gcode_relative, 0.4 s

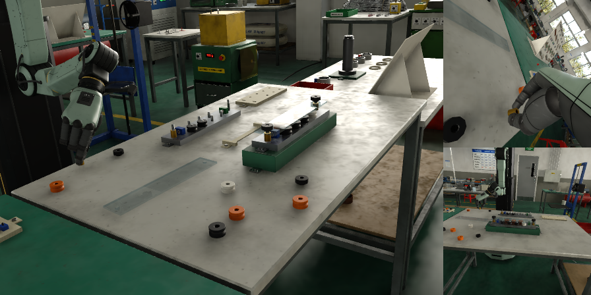R 420 -124 34, -18 -29 -94, 70 -71 9, 0, tips 19 42 148, 22 70 149, 8 53 81, -14 49 72. Base. Camera 1359 -638 435, -63 69 -37, 75 65 -6

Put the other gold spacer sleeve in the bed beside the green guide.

G91 G1 X-0.4 Y0.0 Z20.2
M100 (middle) 0.0 0.7 -4.2
M100 (ring) 0.0 1.6 -3.8
